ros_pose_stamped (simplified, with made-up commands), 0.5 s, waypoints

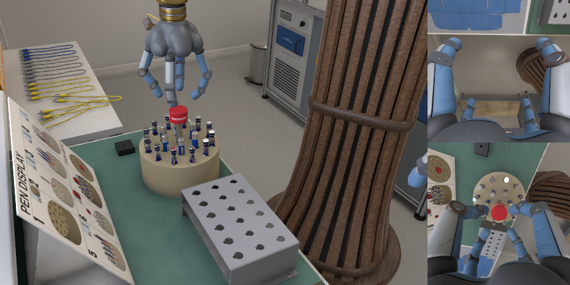R 534 -360 1062, 0 0 -100, -43 90 0, 67, tips 0 -43 178, 43 0 178, 0 44 179, -43 0 179. L 701 293 1149, 0 0 -100, 20 -98 0, 195, tips 0 110 179, 110 0 179, 0 -110 179, -110 0 179. Camera 1229 142 1482, -72 -41 -56, -50 87 1
right_pose: {position: {x: 0.5343, y: -0.3605, z: 1.0620}, orientation: {x: -0.221, y: 0.975, z: 0.000, w: 0.002}}
right_gripper: {position: 0.0673}
right_thumb: {thumb_x: 0.0000, thumb_y: -0.0432, thumb_z: 0.1785}
right_index: {index_x: 0.0432, index_y: 0.0002, index_z: 0.1784}
right_middle: {middle_x: -0.0003, middle_y: 0.0437, middle_z: 0.1787}
right_ring: {ring_x: -0.0432, ring_y: -0.0001, ring_z: 0.1785}
left_pose: {position: {x: 0.7011, y: 0.2929, z: 1.1489}, orientation: {x: 0.995, y: 0.101, z: 0.000, w: 0.001}}
left_gripper: {position: 0.1954}
left_thumb: {thumb_x: 0.0000, thumb_y: 0.1097, thumb_z: 0.1788}
left_index: {index_x: 0.1097, index_y: 0.0000, index_z: 0.1788}
left_middle: {middle_x: 0.0000, middle_y: -0.1097, middle_z: 0.1789}
left_ring: {ring_x: -0.1098, ring_y: 0.0000, ring_z: 0.1788}

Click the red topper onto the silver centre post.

right_pose: {position: {x: 0.5226, y: -0.4362, z: 1.1485}, orientation: {x: -0.222, y: 0.975, z: 0.002, w: 0.000}}
right_gripper: {position: 0.0676}
right_thumb: {thumb_x: 0.0000, thumb_y: -0.0430, thumb_z: 0.1785}
right_index: {index_x: 0.0429, index_y: 0.0001, index_z: 0.1780}
right_middle: {middle_x: 0.0001, middle_y: 0.0436, middle_z: 0.1780}
right_ring: {ring_x: -0.0435, ring_y: -0.0001, ring_z: 0.1781}
left_pose: {position: {x: 0.7010, y: 0.2933, z: 1.1488}, orientation: {x: 0.995, y: 0.101, z: 0.000, w: 0.001}}
